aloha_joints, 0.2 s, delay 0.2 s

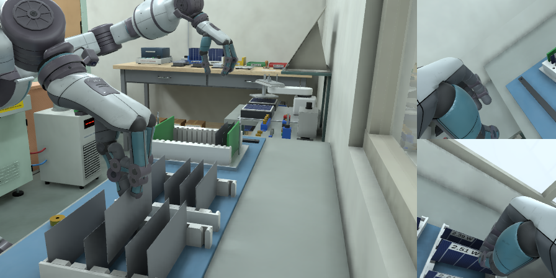R joints 148 77 -98 115 -117 78 -118, 731 -455 136, 10 -3 -99, 92 -38 10, 0, tips 22 49 153, 26 65 155, 8 54 88. L joints 151 65 -95 94 92 -71 16, 799 390 226, -1 0 -100, -97 26 1, 41, tips 22 -27 153, 30 -89 155, 6 -88 155. Torso joints 280. Base. Camera 885 -949 351, -8 96 -27, 100 9 2
[2.641, 1.128, -1.661, 1.649, 1.610, -1.244, 0.285, 0.34, 0.022, -0.027, 0.153, 0.030, -0.089, 0.155, 0.006, -0.088, 0.155, 2.580, 1.341, -1.713, 2.011, -2.046, 1.361, -2.052, 0.00, 0.022, 0.049, 0.153, 0.026, 0.065, 0.155, 0.008, 0.054, 0.088, 0.280, 0.000, 0.000, 0.000]

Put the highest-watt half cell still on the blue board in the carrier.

[2.640, 1.127, -1.662, 1.649, 1.610, -1.243, 0.285, 0.35, 0.022, -0.027, 0.153, 0.030, -0.089, 0.155, 0.006, -0.089, 0.155, 2.645, 1.194, -1.687, 1.996, -1.992, 1.482, -1.961, 0.00, 0.022, 0.058, 0.150, 0.027, 0.056, 0.152, 0.008, 0.054, 0.081, 0.280, 0.000, 0.000, 0.000]
